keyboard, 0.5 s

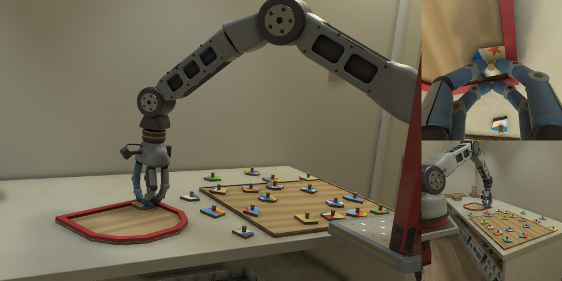R -118 449 1393, 0 100 0, -62 0 79, 11, tips 18 -14 147, 18 13 147, -18 8 146, -18 -8 146. Camera 478, 2 20 98, 100 -9 0

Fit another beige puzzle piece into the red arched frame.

> d36 r36 w4 q5 z17 thumb 0 -7 0 index 0 8 0 middle 0 12 1 ring 0 -12 1
